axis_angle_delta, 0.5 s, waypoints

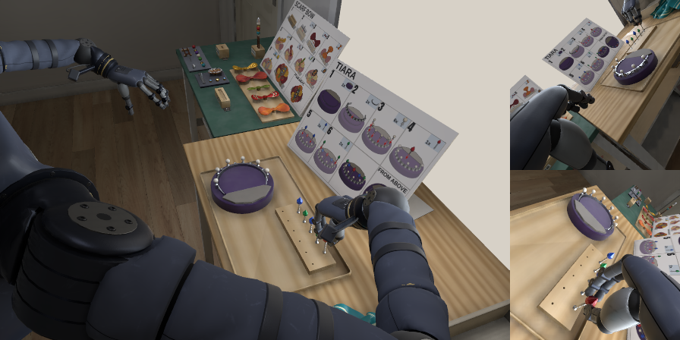R 519 -269 82, 5 2 -100, 38 92 3, 9, tips 15 35 124, 24 58 125, 6 59 125, -10 41 58, -21 40 53. L 547 365 145, 15 -31 -94, -41 84 -35, 96, tips 15 12 123, 21 -106 124, 4 -106 125, -13 -107 122, -28 -104 102. Base. Camera 7 -477 738, 59 47 -66, 63 -78 1

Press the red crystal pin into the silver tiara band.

right position: 1.3 5.0 5.9; rotation: 0.95 0.31 -0.04 0.2; gripper: 0.0; thumb: 0.0 0.9 -0.3; index: -0.1 -0.5 -0.2; middle: 0.0 -0.4 -0.2; ring: -0.1 0.2 -0.2; little: 0.0 0.1 -0.1
left position: 0.0 0.0 0.0; thumb: 0.0 0.0 0.0
base: 0.0 0.0 0.0
